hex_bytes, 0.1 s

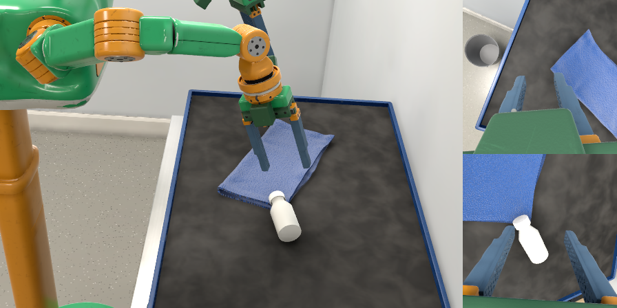R 123 686 936, 33 94 -7, 90 -34 -28, 64. L 94 628 1245, 38 93 -1, 41 -18 -90, 36. Camera 787, 3 58 81, 100 -5 0

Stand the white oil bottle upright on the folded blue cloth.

7C37F481480679B7392C18008008008008008008D5
